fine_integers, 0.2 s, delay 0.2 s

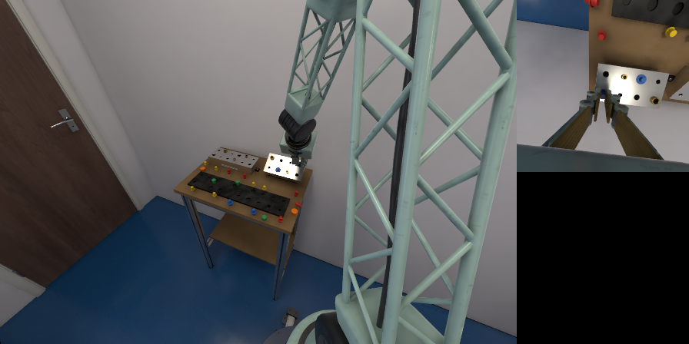R 651 -256 1007, 41 -40 -82, 70 71 0, 11. Base. Head -21 39. Camera 60 179 1523, 72 -28 -63, -36 -93 0
65094,-25648,100724,9733,23674,-3086,1128,0,0,0,-3671,6823

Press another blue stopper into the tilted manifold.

65324,-25833,100311,9736,23673,-3083,639,1,1,3,-3654,6828
